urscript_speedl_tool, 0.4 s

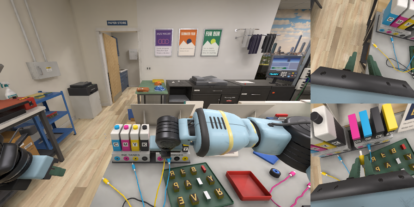R 37 373 367, 0 86 50, 100 0 -1, 13. L -321 335 243, 0 87 50, 100 1 0, 33. Base. Head 0 22. Camera 539, 0 38 93, 100 0 0

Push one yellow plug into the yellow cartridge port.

speedl(in_tool([0.024, 0.166, 0.038, 0.02, 0.00, -0.02]), a=5) # right
rq_move(254) # right
speedl(in_tool([0.000, 0.000, 0.000, 0.00, 0.00, 0.00]), a=5) # left
rq_move(179) # left
set_base([0.000, 0.000, 0.000])
set_head([0.00, 0.00])
